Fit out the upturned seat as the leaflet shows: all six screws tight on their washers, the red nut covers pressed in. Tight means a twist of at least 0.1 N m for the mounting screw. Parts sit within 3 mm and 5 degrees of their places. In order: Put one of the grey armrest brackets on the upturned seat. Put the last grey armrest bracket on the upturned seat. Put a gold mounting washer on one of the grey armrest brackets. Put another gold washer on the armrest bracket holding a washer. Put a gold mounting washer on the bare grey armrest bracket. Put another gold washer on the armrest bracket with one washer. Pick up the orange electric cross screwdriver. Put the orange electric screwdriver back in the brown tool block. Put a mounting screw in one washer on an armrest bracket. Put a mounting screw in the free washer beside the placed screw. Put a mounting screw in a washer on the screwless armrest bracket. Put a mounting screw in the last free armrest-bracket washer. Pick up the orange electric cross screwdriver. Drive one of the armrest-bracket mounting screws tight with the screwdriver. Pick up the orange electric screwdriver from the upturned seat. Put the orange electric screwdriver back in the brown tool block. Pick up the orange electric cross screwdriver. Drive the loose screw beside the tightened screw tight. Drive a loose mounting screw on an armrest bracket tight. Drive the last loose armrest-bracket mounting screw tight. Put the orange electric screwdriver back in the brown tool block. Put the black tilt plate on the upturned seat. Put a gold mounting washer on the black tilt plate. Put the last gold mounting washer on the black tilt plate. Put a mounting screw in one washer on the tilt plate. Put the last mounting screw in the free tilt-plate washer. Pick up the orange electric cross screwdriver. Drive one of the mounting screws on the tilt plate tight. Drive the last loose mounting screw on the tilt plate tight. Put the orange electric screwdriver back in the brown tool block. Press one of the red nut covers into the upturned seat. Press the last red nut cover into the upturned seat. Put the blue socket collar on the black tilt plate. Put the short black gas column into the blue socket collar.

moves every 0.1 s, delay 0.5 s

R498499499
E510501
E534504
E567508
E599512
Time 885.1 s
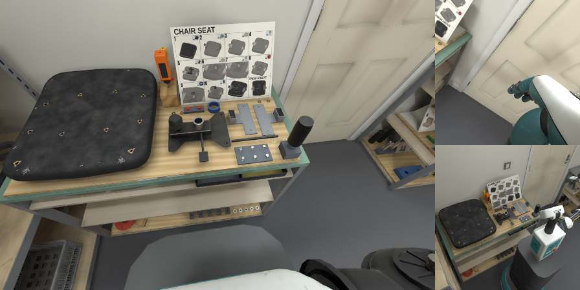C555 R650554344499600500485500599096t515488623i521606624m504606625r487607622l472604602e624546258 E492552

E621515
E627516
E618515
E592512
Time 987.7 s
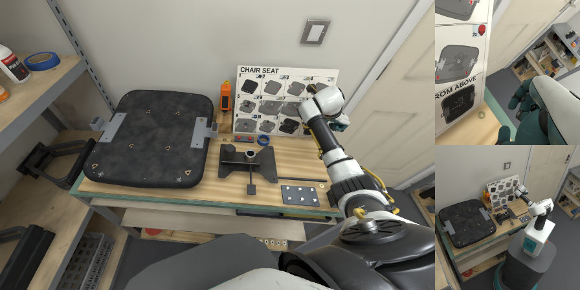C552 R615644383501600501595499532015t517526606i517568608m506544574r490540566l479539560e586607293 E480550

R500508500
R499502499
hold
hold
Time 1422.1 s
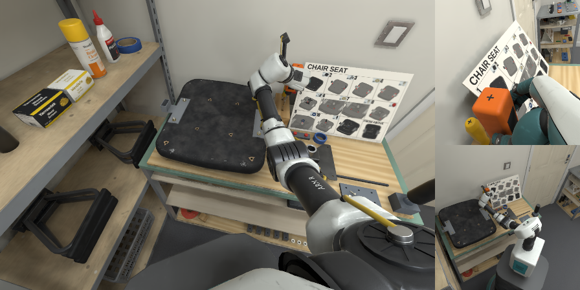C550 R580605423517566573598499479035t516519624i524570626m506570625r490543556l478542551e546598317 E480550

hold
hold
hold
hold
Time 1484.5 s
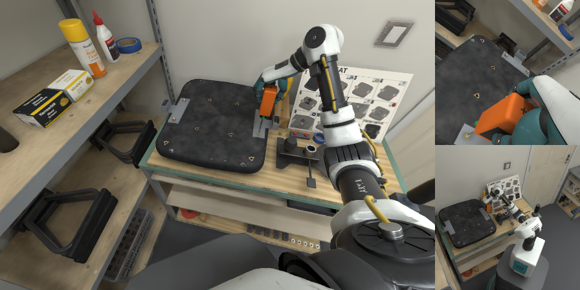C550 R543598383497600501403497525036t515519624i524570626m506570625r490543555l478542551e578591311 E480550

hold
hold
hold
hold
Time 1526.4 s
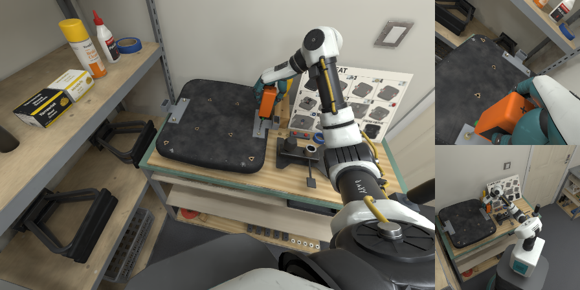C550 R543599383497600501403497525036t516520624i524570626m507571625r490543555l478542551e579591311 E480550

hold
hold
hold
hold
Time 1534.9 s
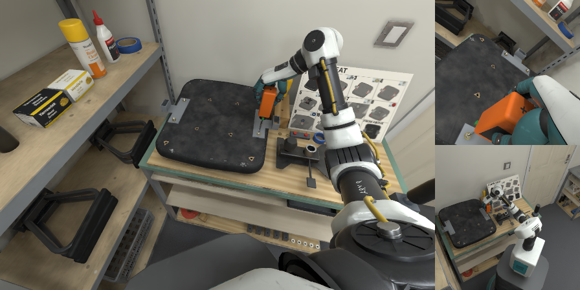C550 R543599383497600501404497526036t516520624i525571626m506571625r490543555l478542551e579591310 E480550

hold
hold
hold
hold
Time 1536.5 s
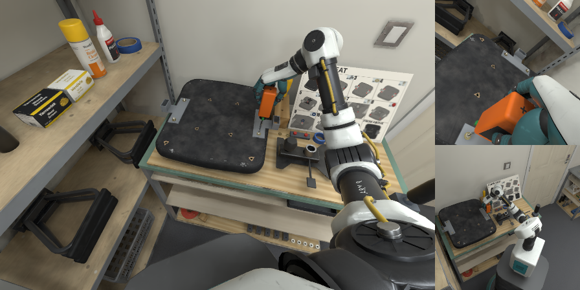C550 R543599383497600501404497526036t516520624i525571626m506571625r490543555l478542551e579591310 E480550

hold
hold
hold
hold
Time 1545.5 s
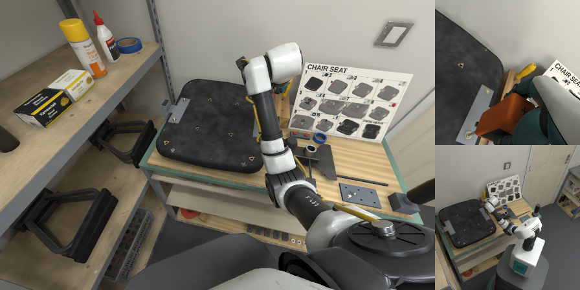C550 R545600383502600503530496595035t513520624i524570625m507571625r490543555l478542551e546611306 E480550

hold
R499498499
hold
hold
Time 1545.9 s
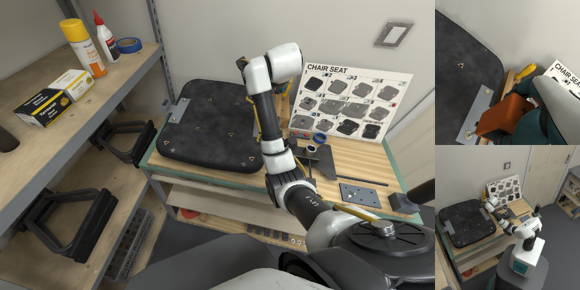C550 R545600383502600503529496595035t514520624i524570625m507571626r490543555l478542551e546611306 E480550

hold
hold
R500498498t508536488
hold
hold
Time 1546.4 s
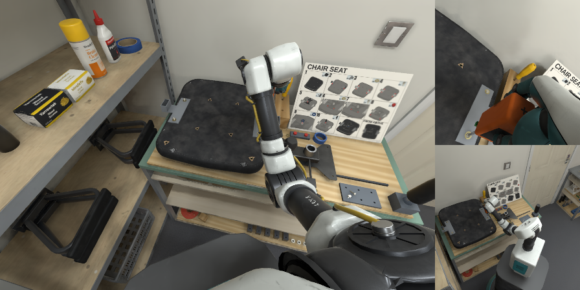C550 R545600383502600503529496595035t514520624i524570625m507571626r490543555l478542551e546611306 E480550

hold
R499498499
hold
hold
hold
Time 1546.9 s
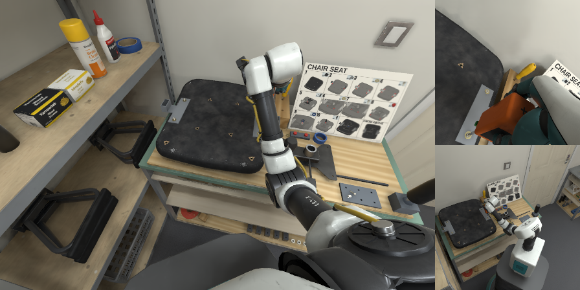C550 R545600383502600503529496596036t515519624i524570625m507571625r490543555l478542551e546611306 E480550

hold
R498490498500499500500
R497481498500497500500
R495470499501496500500
R494463500501495501500t503535488m499483493
R494474500500490501500
R498488501499486500500t499536488i498482495
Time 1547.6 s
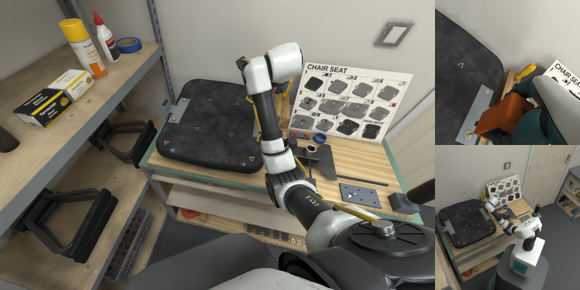C550 R545600383502600503529496595036t515519624i524570625m507571625r490543555l478542551e546611306 E480550

R502495501499483500500
R503496501500483500500
R502496501501483501500
R501496501500483501500
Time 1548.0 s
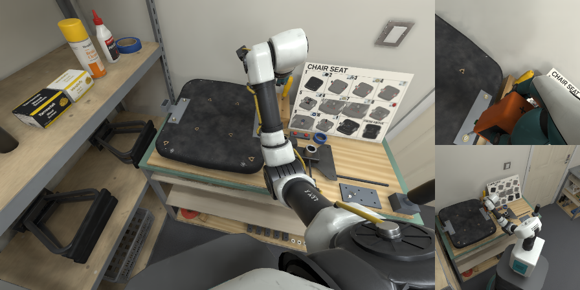C550 R543591383501600504524496597035t518519624i524570626m506570625r490543555l478542551e544606310 E480550

R501497500500483501500
R501497500500483500500
R501497501500483501500
R502496502500483501500
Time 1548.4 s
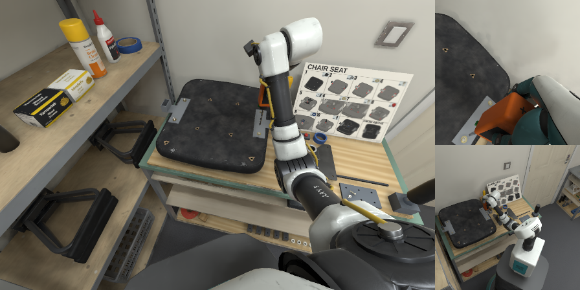C550 R544588385501600503502497600036t515519624i524570626m506570625r490543555l478542551e553603312 E480550

R502496501500483501500
R502496501501483500500
R501497501501483501500
R501497501500484501500
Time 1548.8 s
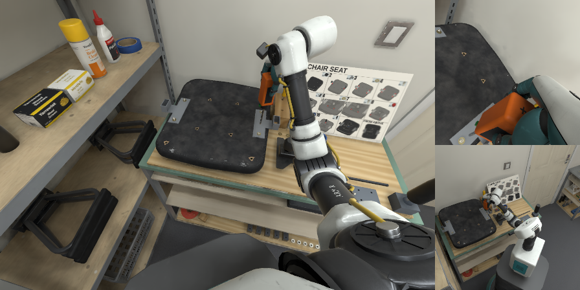C550 R544588385500600503478497598036t515519624i524570626m506570625r490543555l478542551e564601311 E480550

R502496500500483501500
R502496500500484500500
R502497500500485500500
R501497500500487500500
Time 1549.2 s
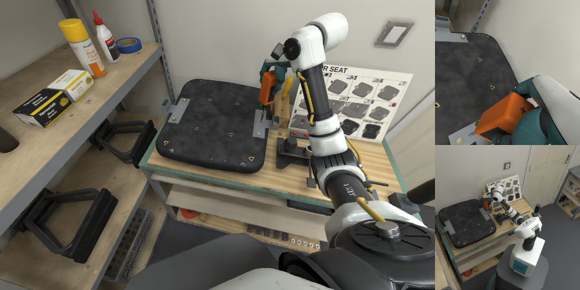C550 R545588387498600502455497589035t515519624i524570626m506570625r490543555l478542551e573596310 E480550

R501497501500490501500
R500497500500493500500
R500497499
R499497498501499500500
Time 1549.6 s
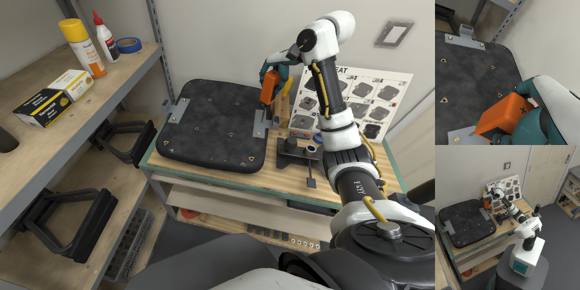C550 R546587388497600502435497576035t515519624i524570626m506570625r490543555l478542551e578592311 E480550

hold
hold
hold
B501500503
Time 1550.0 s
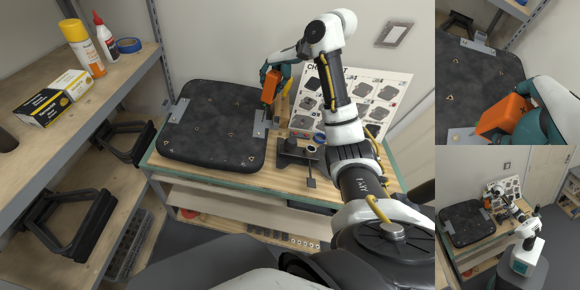C550 R546588388497600501425497566035t515519624i524570626m506570625r490543555l478542551e579589312 E480550

R499497499 B503500513
B506500528
B510501542
B513501553
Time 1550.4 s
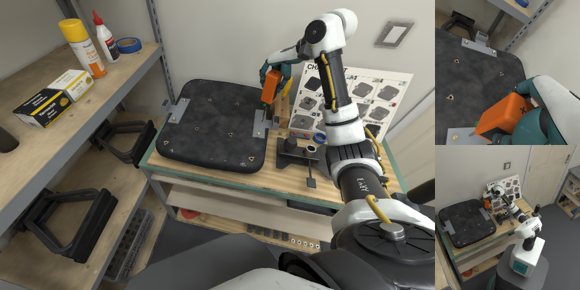C550 R546587388497600502424496565035t515519624i524570626m506570625r490543555l478542551e579589312 E480550

B515501563
B516501569
B517502572
B517502571
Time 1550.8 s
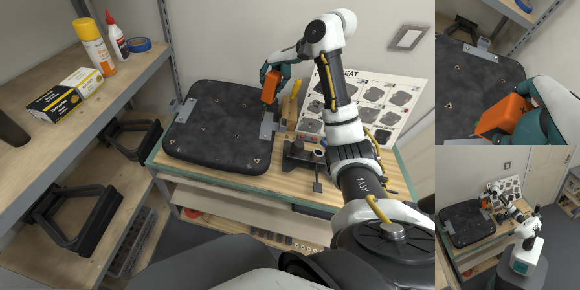C550 R543587390496600502423496564035t515519624i524570626m506570625r490543555l478542551e578590313 E480550

B516502568
B514501562
B512501552
B509501540
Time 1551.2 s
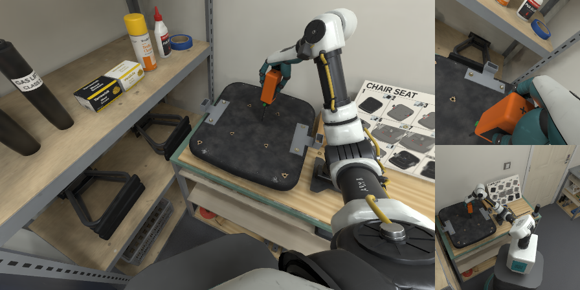C551 R542589389497600501423496563035t515519624i524570626m506570625r490543555l478542551e579591311 E480550

B506500528
B503500513
hold
hold
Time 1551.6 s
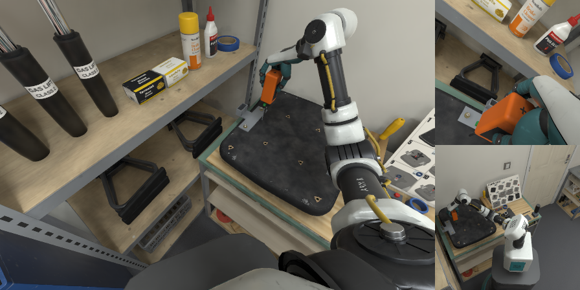C551 R542587390497600501423497563035t515519624i524570626m506570625r490543555l478542551e579589312 E480550

hold
hold
hold
R499500499
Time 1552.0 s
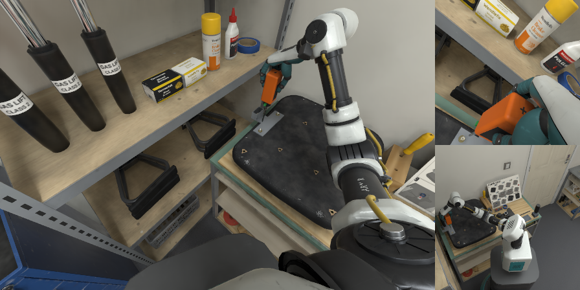C551 R544590387497600502424497565035t515519624i524570626m506570625r490543555l478542551e578591310 E480550

R500504499
R502508499
R502511499499500500500
R501512499
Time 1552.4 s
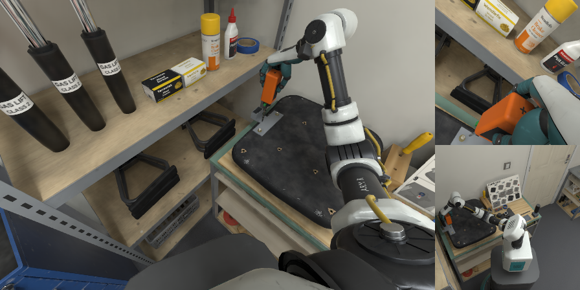C551 R544590388497600502424496565035t515519624i524570626m506570625r490543555l478542551e577592311 E480550

R500511499
R499507499
R499504499
R499501498
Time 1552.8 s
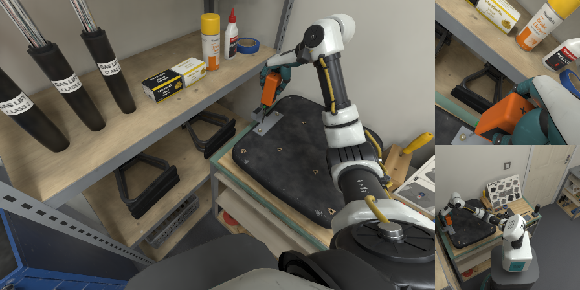C551 R545593388497600501424497565035t515519624i524570626m506570625r490543555l478542551e578592310 E480550

hold
hold
hold
R498497499
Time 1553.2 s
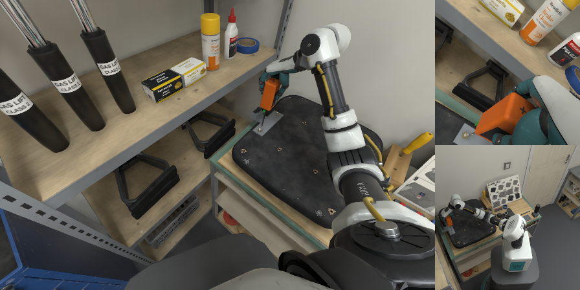C551 R545598388497600501424497565035t515519624i524570626m506570625r490543555l478542551e578594308 E480550

R498498499499500501500
R498498499
R498498498
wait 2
R499497499
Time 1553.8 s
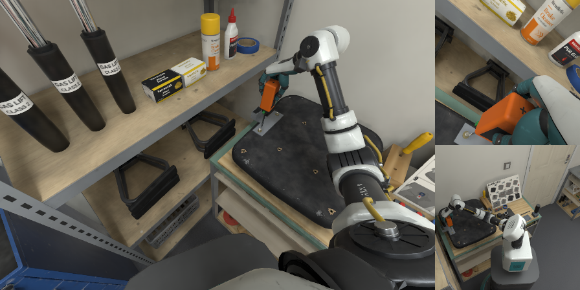C551 R545599388497600501424497565035t515519624i524570626m506570625r490543555l478542551e578595308 E480550

hold
hold
hold
hold
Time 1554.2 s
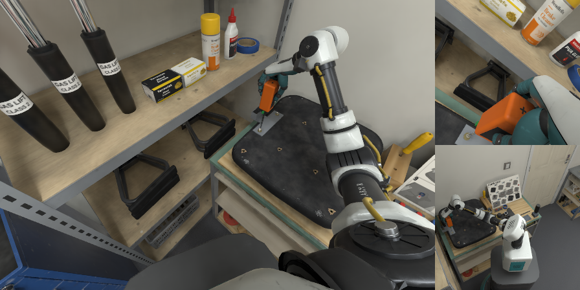C551 R544599388496600500424497565035t515519624i524570626m506570625r490543555l478542551e578595308 E480550

R499497498
R498498498
Rt504535488m499484494
R499499498
hold
R499498498
R499498499
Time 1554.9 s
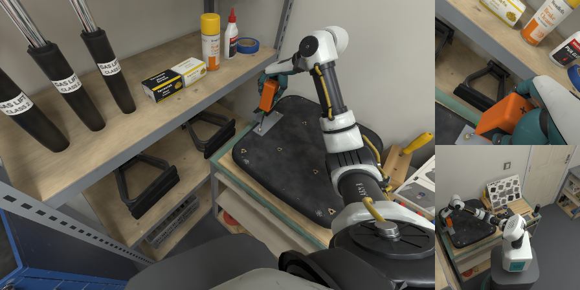C551 R544599388496600500424497565035t515519624i524570626m506570625r490543555l478542551e578595308 E480550

hold
hold
hold
R499498498
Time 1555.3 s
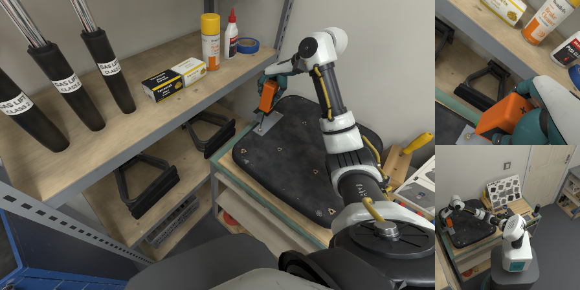C551 R544600388496600499424497565035t515519624i524570626m506570625r490543555l478542551e578595308 E480550

hold
hold
R500498499
hold
hold
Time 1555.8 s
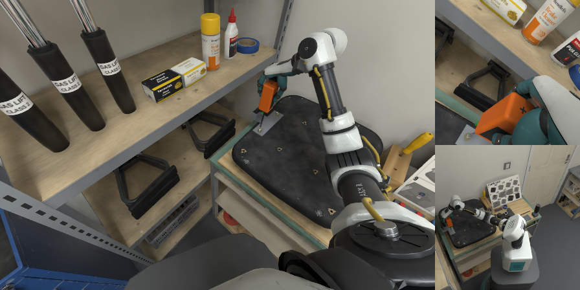C551 R544600388496600500424497565035t515519624i524570626m506570625r490543555l478542551e578595308 E480550

R499499498
hold
R499497499
R499497499
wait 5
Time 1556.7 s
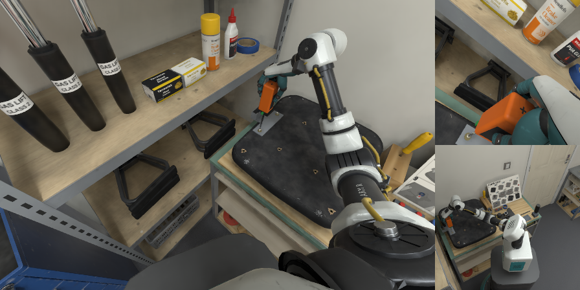C551 R544600388496600499424497565035t515520624i524570626m506570625r490543555l478542551e578596308 E480550

R499498498
hold
Rt502535488
R499499499
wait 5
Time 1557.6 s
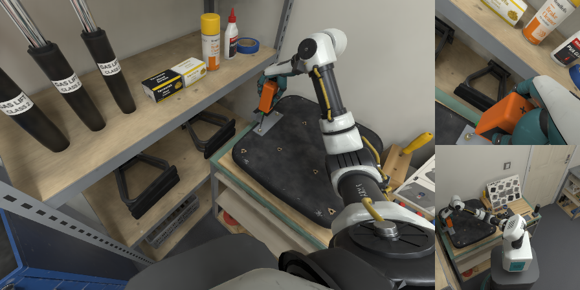C551 R544600388496600500424497565035t515520624i524570626m506570625r490543555l478542551e578596308 E480550

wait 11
R499500498
hold
hold
hold
R499500499
hold
hold
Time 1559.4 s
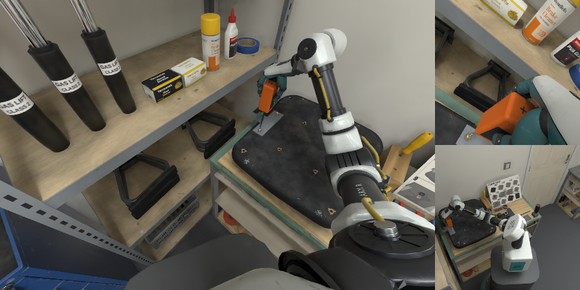C551 R544600388496600500424497565035t515520624i524570626m506570625r490543555l478542551e578596308 E480550

hold
hold
hold
hold
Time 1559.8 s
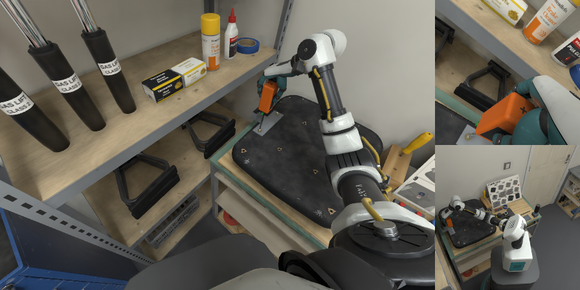C551 R544600388496600500424497565035t514520624i524570626m506571625r490543555l478542551e578596308 E480550

hold
hold
hold
hold
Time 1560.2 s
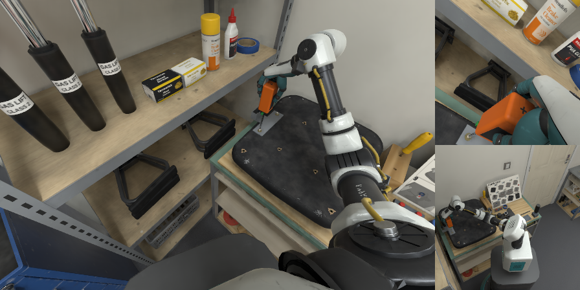C551 R544600388496600500424497565035t514520624i524570626m506571625r490543555l478542551e578596308 E480550

hold
R499500499
hold
hold
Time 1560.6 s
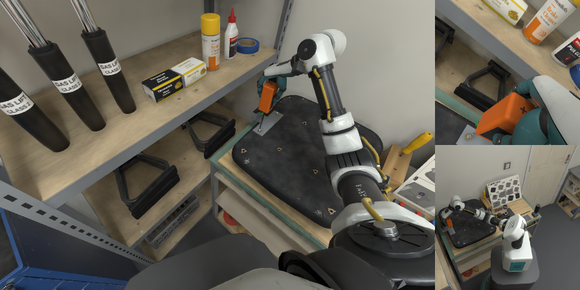C551 R544601388496600500424497565035t514520624i524570626m506571625r490543555l478542551e578596308 E480550

hold
R499500499500501501500
hold
R500500499
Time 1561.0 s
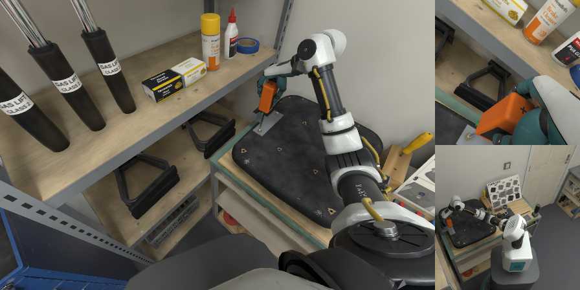C551 R544601388496600500424497565035t514520624i524570626m506571625r490543555l478542551e578596308 E480550

hold
hold
hold
hold
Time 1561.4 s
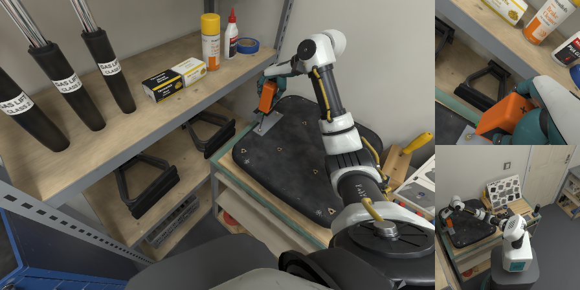C551 R544601388495600500424497565035t514520624i524570626m506571625r490543555l478542551e578596308 E480550

hold
hold
hold
R499500498
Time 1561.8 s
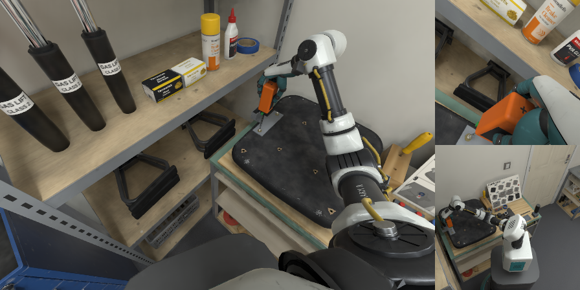C551 R544601388495600500424496565035t514520624i524570626m506571625r490543555l478542551e578596308 E480550

hold
Rt504535488i498481494
R499500499
hold
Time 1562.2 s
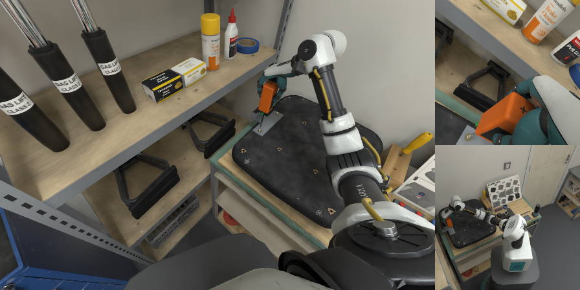C551 R544601388495600500424496565035t514520624i524570626m506571625r490543555l478542551e578596308 E480550

hold
hold
hold
hold
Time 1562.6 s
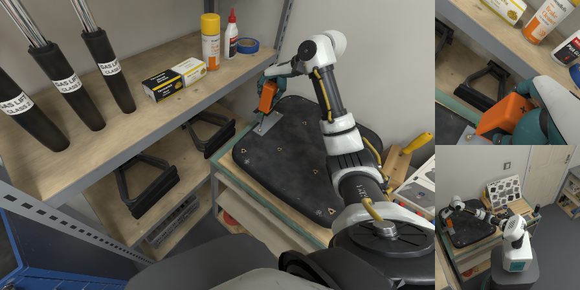C551 R544601388495600500425496565035t514520624i524570626m506571625r490543555l478542551e578596308 E480550

hold
R499500499500501500500
hold
hold
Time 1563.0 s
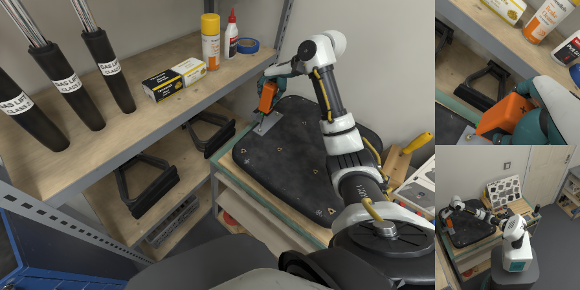C551 R544601388495600500425496565035t514520624i524570625m506570625r490543555l478542551e578596308 E480550

hold
hold
R499500499
hold
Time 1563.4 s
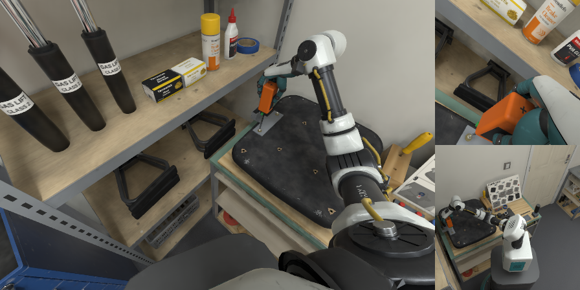C551 R544601388495600500425496566035t514520624i524570625m506570625r490543555l478542551e578596308 E480550

hold
hold
hold
hold
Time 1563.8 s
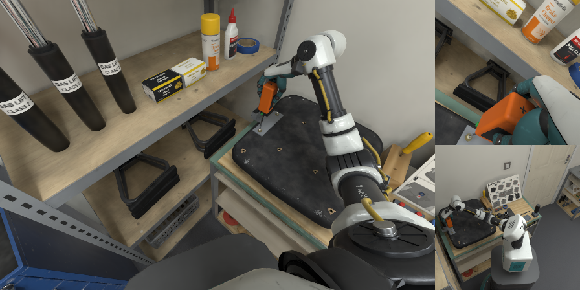C551 R544601388495600500425496566035t514520624i524570625m506570625r490543555l478542551e578596308 E480550

R499501499t505535488
hold
hold
R500500499
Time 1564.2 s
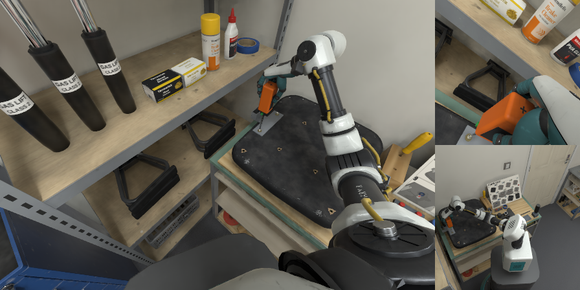C551 R544601388495600500425497566035t514520624i524570625m506570625r490543555l478542551e578596308 E480550

hold
hold
hold
hold
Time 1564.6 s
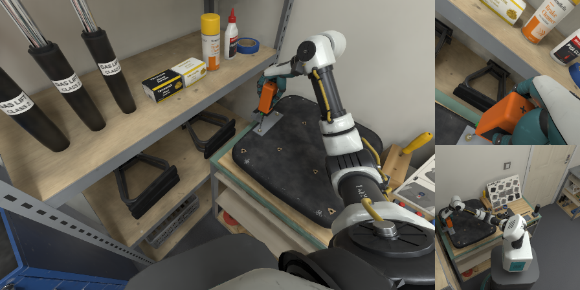C551 R544601388495600500425496566035t515520624i524570625m506570625r490543555l478542551e578596308 E480550

hold
hold
R499500499500501500500
hold
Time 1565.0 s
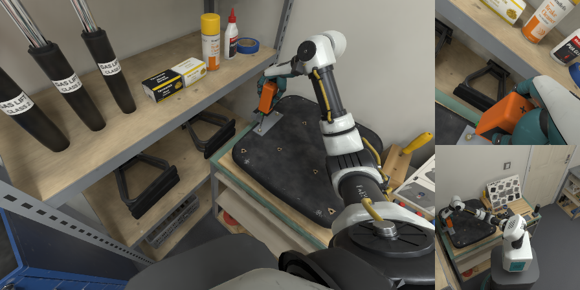C551 R544601388495600500425496566035t515520624i524570625m506570625r490543555l478542551e578596308 E480550

hold
hold
hold
hold
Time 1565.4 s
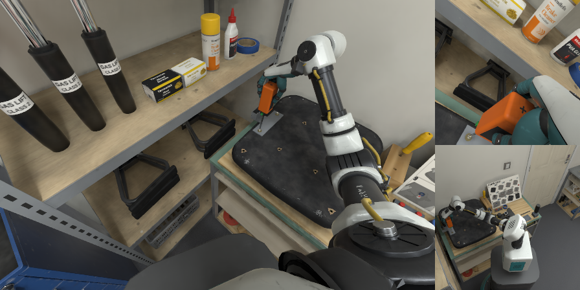C551 R544601388495600500425496566035t515519624i524570625m506570625r490543555l478542551e578596308 E480550

hold
hold
hold
R499499499
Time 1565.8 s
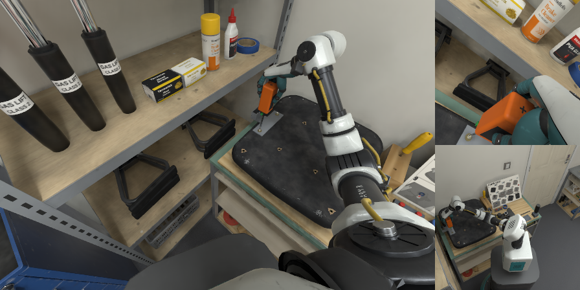C551 R544601388495600500426497567035t515519624i524570625m506570625r490543555l478542551e578596308 E480550

hold
hold
hold
hold
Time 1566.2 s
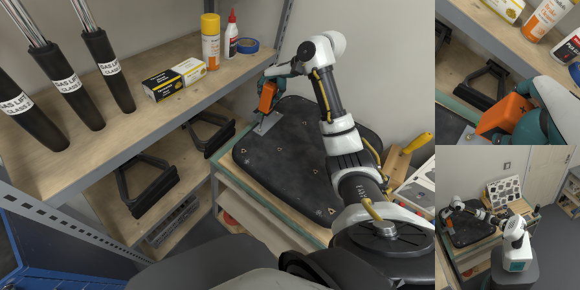C551 R544601388495600500426497567035t515519624i524570625m506570625r490543555l478542551e578596308 E480550

hold
Rt503535488m500485495
hold
hold
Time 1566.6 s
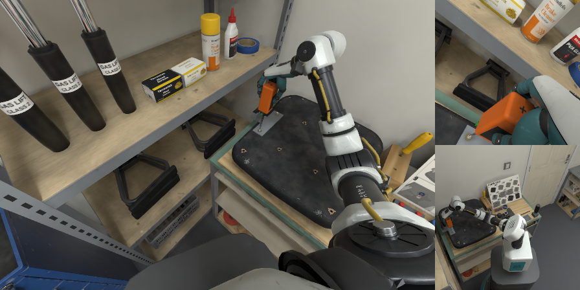C551 R544601388495600499426497567035t515519624i524570625m506570625r490543555l478542551e578596307 E480550

hold
hold
hold
hold
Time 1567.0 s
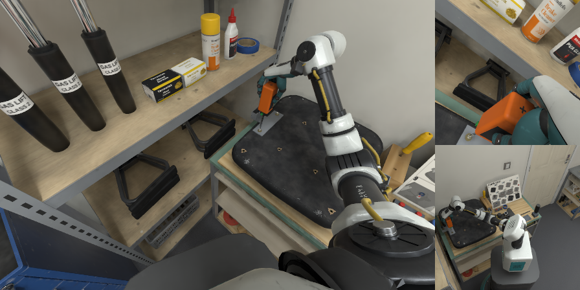C551 R544601388495600499426497567035t515520624i524570625m506570625r490543555l478542551e578596307 E480550

hold
hold
hold
hold
